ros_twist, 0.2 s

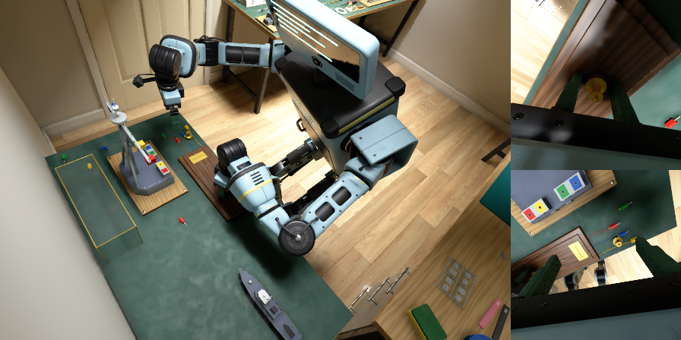R 576 -183 195, 0 0 -100, 0 -100 0, 110. L 456 61 34, 0 -2 -100, 77 64 -1, 42. Base. Camera 710 538 889, -36 -48 -80, -90 40 17

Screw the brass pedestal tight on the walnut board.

right_twist: {linear: {x: 0.000, y: 0.000, z: 0.000}, angular: {x: 0.00, y: 0.00, z: 0.00}}
right_gripper: {position: 0.110}
left_twist: {linear: {x: 0.000, y: 0.000, z: 0.000}, angular: {x: 0.00, y: 0.00, z: 0.00}}
left_gripper: {position: 0.036}
cmd_vel: {linear: {x: 0.000, y: 0.000}, angular: {z: 0.00}}
